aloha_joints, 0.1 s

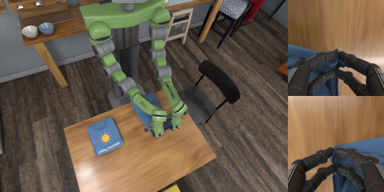R joints -15 26 49 33 44 -128 -120, 641 -58 103, 10 0 -100, -100 0 -10, 0, tips 19 -9 145, 18 7 143, -18 8 144, -18 -7 144. L joints -13 25 51 33 44 -128 -121, 642 72 106, 10 0 -99, 99 0 10, 0, tips 19 10 145, 18 -6 143, -18 -6 144, -18 4 143. Torso joints 631. Base. Camera 888 -344 1205, -43 26 -86, 43 90 6
[-0.234, 0.437, 0.882, 0.573, 0.774, -2.237, -2.114, 0.00, 0.019, 0.010, 0.145, 0.018, -0.006, 0.143, -0.018, -0.006, 0.144, -0.018, 0.004, 0.143, -0.260, 0.453, 0.857, 0.576, 0.767, -2.231, -2.091, 0.00, 0.019, -0.009, 0.145, 0.018, 0.007, 0.143, -0.018, 0.008, 0.144, -0.018, -0.007, 0.144, 0.631, 0.000, 0.000, 0.000]

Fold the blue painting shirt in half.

[-0.235, 0.423, 0.898, 0.580, 0.778, -2.246, -2.108, 0.00, 0.018, -0.014, 0.132, 0.018, 0.023, 0.125, -0.018, 0.023, 0.125, -0.018, -0.024, 0.124, -0.261, 0.439, 0.873, 0.582, 0.772, -2.240, -2.084, 0.00, 0.019, 0.013, 0.132, 0.018, -0.022, 0.125, -0.018, -0.022, 0.125, -0.018, 0.022, 0.125, 0.631, 0.005, 0.000, 0.000]
